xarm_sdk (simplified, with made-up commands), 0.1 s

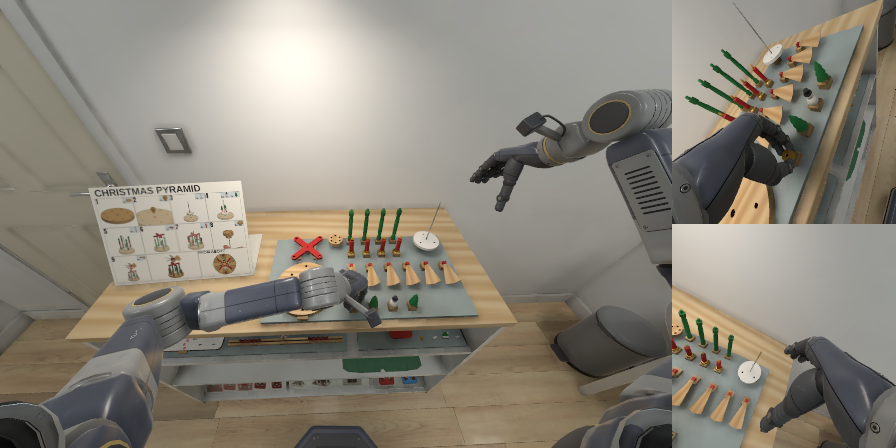R 569 -358 312, 0 17 -98, 100 -1 0, 96, tips 15 -12 123, 21 106 124, 4 106 125, -13 107 122, -28 104 102. L 424 -46 48, 0 1 -100, -82 58 0, 10, tips 15 -35 124, 24 -59 126, 6 -61 124, -10 -41 57, -21 -41 52. Base. Camera 118 -1 613, 74 1 -67, 1 -100 0
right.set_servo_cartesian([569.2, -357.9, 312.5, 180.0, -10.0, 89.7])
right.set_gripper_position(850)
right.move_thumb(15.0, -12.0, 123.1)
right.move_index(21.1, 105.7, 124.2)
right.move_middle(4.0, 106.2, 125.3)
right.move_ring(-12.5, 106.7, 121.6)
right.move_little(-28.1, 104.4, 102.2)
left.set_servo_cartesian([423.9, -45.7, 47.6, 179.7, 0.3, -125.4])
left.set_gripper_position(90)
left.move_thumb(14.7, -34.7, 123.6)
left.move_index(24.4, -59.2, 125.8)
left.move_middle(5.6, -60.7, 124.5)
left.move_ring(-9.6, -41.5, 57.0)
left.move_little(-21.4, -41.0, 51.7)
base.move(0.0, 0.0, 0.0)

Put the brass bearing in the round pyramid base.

right.set_servo_cartesian([568.9, -357.8, 312.5, 180.0, -10.0, 89.7])
right.move_index(21.1, 105.6, 124.3)
right.move_ring(-12.6, 106.7, 121.6)
left.set_servo_cartesian([423.9, -45.7, 53.0, 179.7, 0.3, -125.4])
left.set_gripper_position(0)
left.move_thumb(17.6, -48.8, 118.6)
left.move_index(22.2, -48.7, 121.9)
left.move_middle(6.2, -55.1, 122.5)
left.move_ring(-10.6, -42.4, 56.4)
left.move_little(-21.3, -41.7, 51.2)
